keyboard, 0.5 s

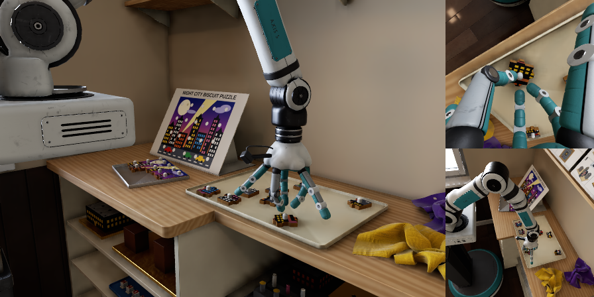R 146 318 788, 0 100 0, 63 0 78, 24, tips 0 -20 146, 111 -36 131, 12 16 147, -12 16 147, -113 -36 129. Base. Camera 371, 0 23 97, 100 0 0

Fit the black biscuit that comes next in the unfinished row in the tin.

> f7 s1
